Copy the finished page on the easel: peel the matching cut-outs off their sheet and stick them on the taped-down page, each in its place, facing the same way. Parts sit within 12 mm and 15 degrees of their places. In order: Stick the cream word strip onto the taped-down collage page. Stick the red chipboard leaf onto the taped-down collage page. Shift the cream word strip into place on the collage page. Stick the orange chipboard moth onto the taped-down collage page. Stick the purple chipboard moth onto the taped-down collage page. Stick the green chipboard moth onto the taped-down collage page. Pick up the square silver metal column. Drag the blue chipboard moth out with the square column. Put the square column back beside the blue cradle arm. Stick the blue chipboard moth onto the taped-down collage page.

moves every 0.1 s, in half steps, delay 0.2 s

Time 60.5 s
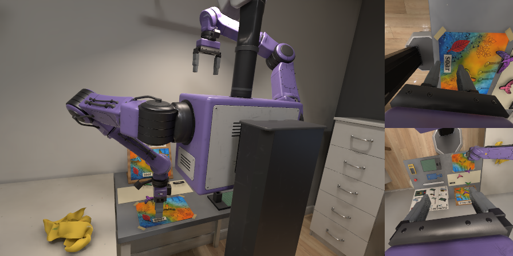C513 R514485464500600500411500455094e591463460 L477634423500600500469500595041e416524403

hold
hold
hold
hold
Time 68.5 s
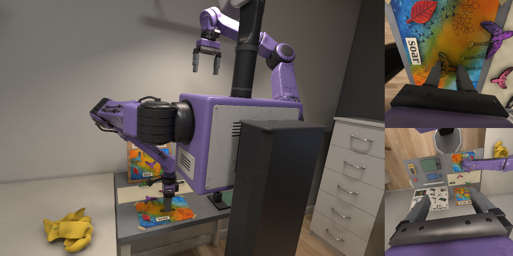C513 R514485464500600500411500455094e591463460 L482642445500600500477500597038e426531417

L504456505500472500500
L508460509500446500500e500478500
L510472512500422500500e503488503
L512484516500406500500e507496508
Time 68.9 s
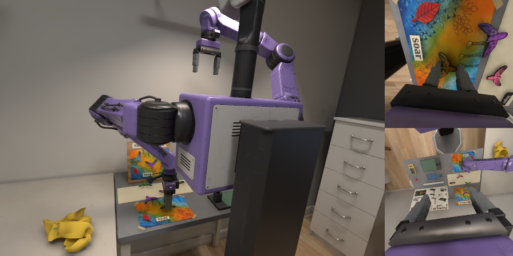C513 R514485464500600500411500455094e591463460 L483637445500600500467500594038e426527416

L513494518500400500500e508502509
L513498518500396500500e509502511
L513498518500396500500e509502511
L513498518500396500500e512500514
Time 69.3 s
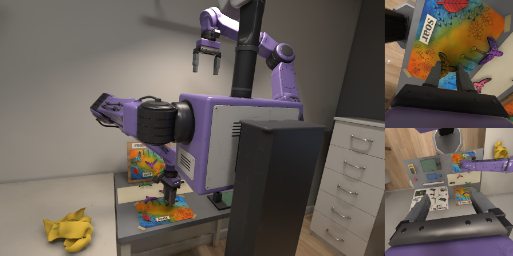C513 R514485464500600500411500455094e591463460 L484635448500600500425500566038e427527418

L513500518502394499500e513502512
L514500517502394499500e513506512
L514500519502394499500e513504512
L513502518500394500500e515504514
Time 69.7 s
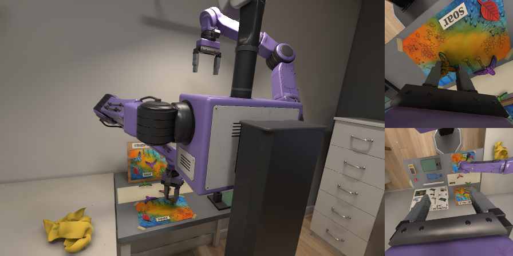C513 R514485464500600500411500455094e591463459 L486635450500600500401500517038e429527420

L513502518500394500500e515502514
L514502517500394500500e515502514
L513502518502394499500e513500512
L513504518502396499500e513500512
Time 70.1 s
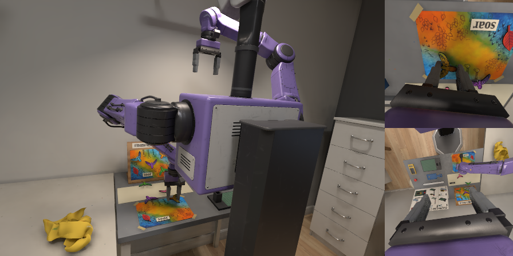C513 R514485464500600500411500455094e591463460 L488635453499600500407500462038e431527422

L513504518502396499500e517502514
L513504518502396499500e517504514
L514504517500398500500e517502514
L513504515500404500500e517500514
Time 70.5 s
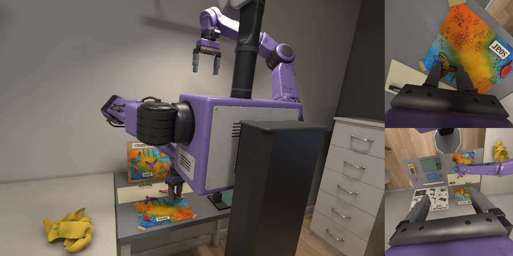C513 R514485464500600500411500455094e591463459 L490636456500600500441500419038e434528424

L509504513500422500500e516500512
L508504509500440500500e509500508
L504502507500464500500
hold
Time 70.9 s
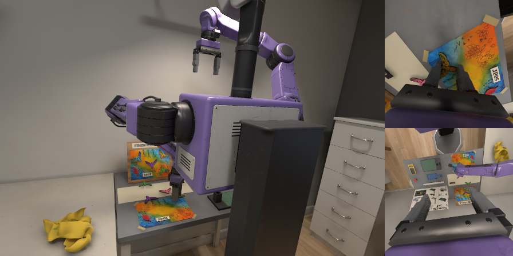C513 R514485464500600500411500455094e591463460 L492636458500600500482500402038e436528426

L501500502
hold
L502500499500498500500
hold
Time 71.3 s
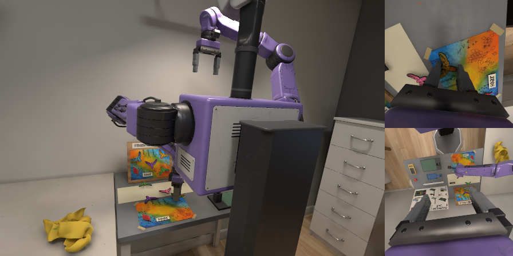C513 R514485464500600500411500455094e591463459 L492636458500600500490500400038e436528426

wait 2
L500514500500504500500
L499526498500506500500
L499532498500506500500
L500530500
